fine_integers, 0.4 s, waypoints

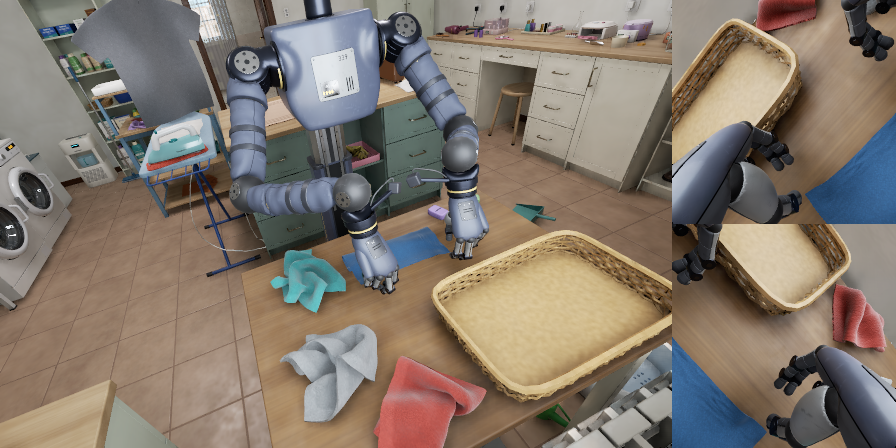R 550 -117 51, -34 -8 -94, 91 22 -35, 29, tips 15 25 125, 24 69 126, 7 69 125, -10 41 66, -22 40 59. L 547 87 53, -33 8 -94, -92 20 34, 30, tips 15 -24 124, 24 -69 125, 7 -70 126, -10 -40 66, -22 -39 59. Base. Camera 1017 -300 584, -78 19 -59, 34 93 -15
55027,-11680,5104,-17936,-22740,4097,2920,1454,2487,12451,2386,6906,12556,670,6909,12517,-1029,4061,6561,-2157,3953,5903,54683,8750,5254,18170,-22674,-4025,3023,1462,-2415,12403,2364,-6905,12520,677,-6971,12551,-985,-4025,6623,-2174,-3935,5903,0,0,0

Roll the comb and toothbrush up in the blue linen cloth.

54975,-11669,5130,-17927,-22729,4114,2941,1467,2460,12454,2391,6893,12552,673,6917,12514,-1043,4064,6519,-2130,3956,5912,54632,8720,5280,18151,-22671,-4032,3029,1476,-2393,12406,2357,-6889,12519,674,-6979,12548,-985,-4026,6628,-2128,-3960,5830,1,0,1
